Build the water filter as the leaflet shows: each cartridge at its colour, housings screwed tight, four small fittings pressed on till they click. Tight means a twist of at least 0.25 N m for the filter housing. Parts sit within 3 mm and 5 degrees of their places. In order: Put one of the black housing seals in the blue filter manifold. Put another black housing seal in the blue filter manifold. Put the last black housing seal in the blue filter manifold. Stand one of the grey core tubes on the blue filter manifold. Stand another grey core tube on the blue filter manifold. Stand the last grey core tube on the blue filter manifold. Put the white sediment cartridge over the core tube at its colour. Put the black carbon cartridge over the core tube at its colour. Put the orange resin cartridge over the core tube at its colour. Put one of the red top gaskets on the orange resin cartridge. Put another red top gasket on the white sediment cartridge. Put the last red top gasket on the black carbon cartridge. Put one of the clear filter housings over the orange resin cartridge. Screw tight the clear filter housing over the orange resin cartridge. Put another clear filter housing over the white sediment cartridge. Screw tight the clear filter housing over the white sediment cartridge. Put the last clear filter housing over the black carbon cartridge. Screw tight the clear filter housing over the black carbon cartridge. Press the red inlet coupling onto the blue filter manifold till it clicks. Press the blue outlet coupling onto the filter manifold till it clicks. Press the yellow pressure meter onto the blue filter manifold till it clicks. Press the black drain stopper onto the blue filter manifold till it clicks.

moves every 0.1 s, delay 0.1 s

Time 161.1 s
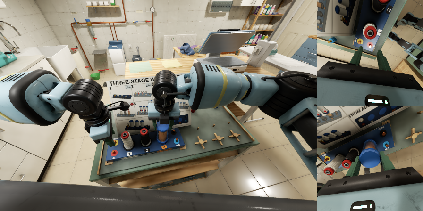C545 R506598317500600500600500503061e582541303 L456597302500600500533500406042e380538286 E503545

hold
R500494500
R500486500
R500477500
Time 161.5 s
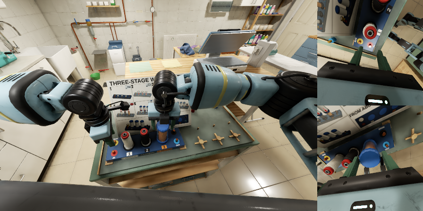C545 R506597316500600500600500504066e582541303 L456597302500600500533500406042e380538285 E503545

R500471499
R501472499499500500500
R501478500
R501488500
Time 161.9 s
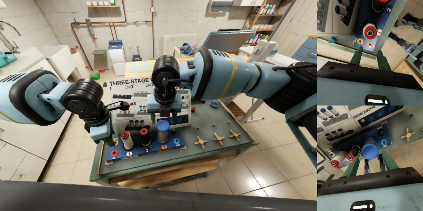C545 R506585316500600500600500504066e582534302 L456597302500600500533500406042e380538286 E503545

hold
hold
hold
B500499503
B499498509
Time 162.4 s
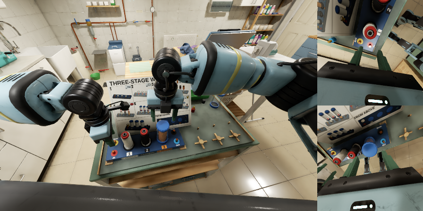C545 R506583316500600499600500504066e582533302 L456597302500600500533500406042e380538285 E503545

R500500500 B498495516
B497493524
B496491533
B496488540
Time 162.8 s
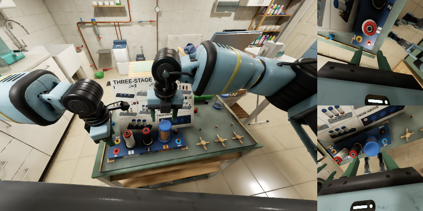C545 R506583316500600499600500504066e582533302 L456597302500600500533500406042e380538285 E503545

B495486547
B495485553
B494483560
B494481565
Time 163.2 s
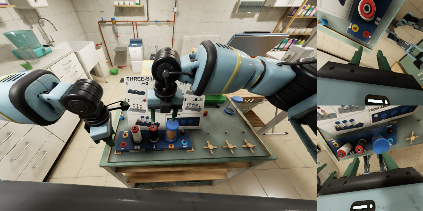C545 R506583316500600499600500504066e582533302 L456597302500600500533500406042e380538285 E503545

B493480570
B493479574
B492478577
B492477580
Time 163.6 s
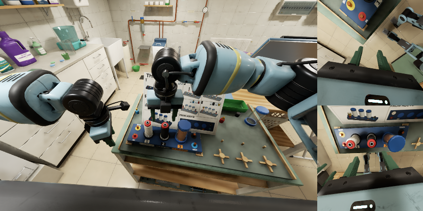C545 R506583316500600499600500504066e580533304 L456597302500600500533500406042e379538281 E503545

B492476582
B492475584
B492475585
B493476584
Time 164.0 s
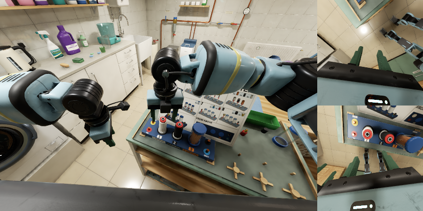C545 R506583316500600499600500504066e582533302 L456597302500600500533500406042e380538286 E503545

B493476583
B492477581
B492477578
B493478575
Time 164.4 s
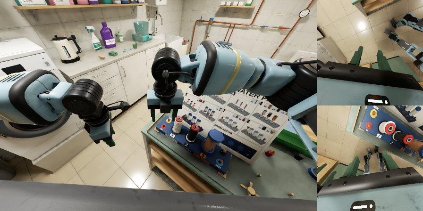C545 R506583316500600499600500504066e582533302 L456597302500600500533500406042e380538285 E503545

B493480571
B494481566
B494482561
B494484555
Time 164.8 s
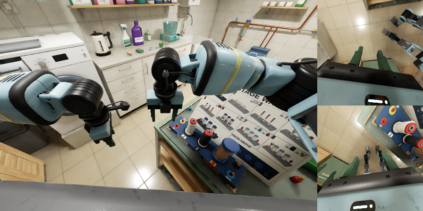C545 R506583316500600499600500504066e582533302 L456597302500600500533500406042e380538285 E503545

B495487548
B496488541
B497490534
B497492527
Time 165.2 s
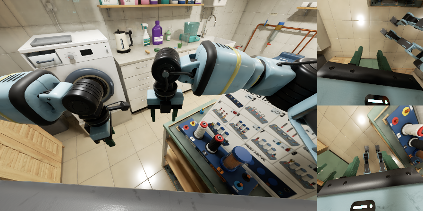C545 R506583316500600499600500504066e582533302 L456597302500600500533500406042e380538286 E503545

B498495519
B499497511
hold
hold
